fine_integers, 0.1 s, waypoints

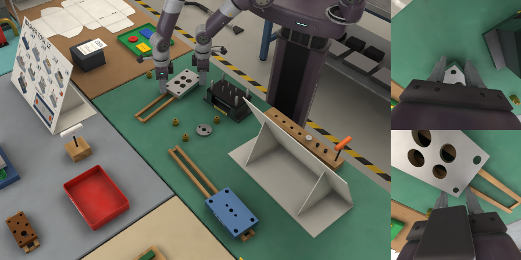R 493 -348 880, 0 0 -100, 80 61 0, 44. L 354 -242 880, 0 -1 -100, 80 61 -1, 45. Base. Camera 1436 483 1974, -55 -39 -74, -58 82 0
49279,-34776,87959,13942,28152,6,4431,35445,-24248,87952,13935,28154,-95,4481,0,0,0

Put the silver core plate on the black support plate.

48441,-33940,87968,13821,28247,59,4431,36153,-24914,87951,13872,28177,6,4481,-34,-13,13
